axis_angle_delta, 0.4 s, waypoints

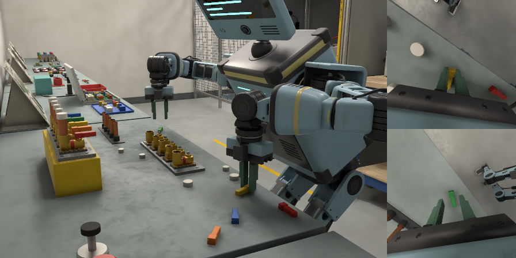R 373 -372 60, 0 0 -100, -90 44 1, 36. L 374 315 16, 0 0 -100, -36 93 0, 15. Base. Camera 877 1118 408, -39 -89 -25, -91 40 -1

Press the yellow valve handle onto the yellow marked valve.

left position: 0.0 0.0 0.7; gripper: 0.0
base: 0.0 0.0 0.0
